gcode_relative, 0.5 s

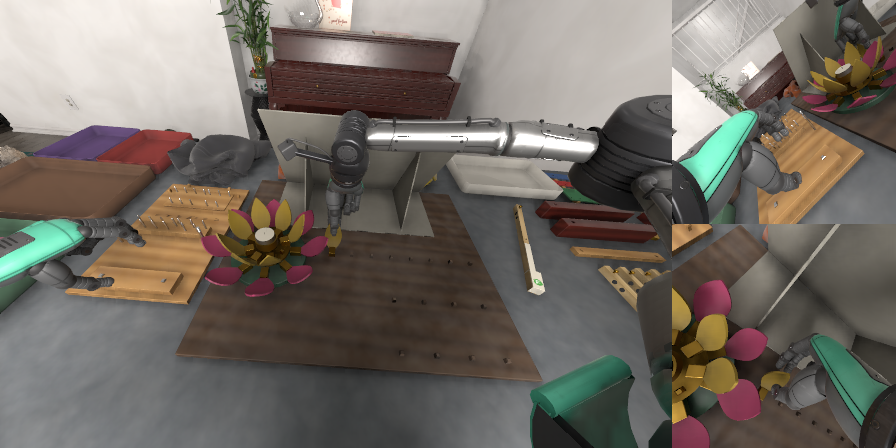R 512 -150 65, -34 12 -93, 88 -31 -36, 23, tips 15 28 125, 23 66 126, 6 66 125, -10 40 66, -21 39 59. L 491 239 96, 33 -26 -91, -71 57 -42, 58, tips 15 -10 124, 24 -84 125, 6 -83 126, -10 -41 66, -21 -39 60. Base. Camera 173 -27 429, 67 -25 -70, -29 -95 6

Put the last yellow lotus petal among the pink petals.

T1 G91 G1 X-4.9 Y0.9 Z-10.7 A1.0 B3.1 C0.1 S23.3
T2 G91 G1 X0.0 Y0.0 Z0.0 A0.0 B0.0 C0.0 S58.8
